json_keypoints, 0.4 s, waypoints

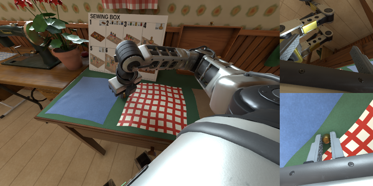R 382 -151 798, 33 4 -94, 11 -99 0, 17. L 191 334 893, -8 -36 -93, 97 -23 0, 110. Base. Head -35 46. Camera 106 -46 1104, 57 -40 -72, -57 -82 0
{"right": {"points": [342.4, -156.1, 911.6, 380.1, -132.9, 798.5, 384.3, -170.0, 798.4]}, "left": {"points": [200.9, 377.8, 1004.4, 254.0, 318.8, 893.4, 127.6, 349.2, 892.9]}, "base": [0.0, 0.0, 0.000], "head": [-0.612, 0.803]}

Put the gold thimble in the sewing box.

{"right": {"points": [343.0, -177.5, 940.6, 381.1, -156.0, 827.6, 385.1, -190.2, 827.6]}, "left": {"points": [200.1, 377.6, 1004.2, 253.2, 318.6, 893.1, 126.8, 349.0, 892.7]}}
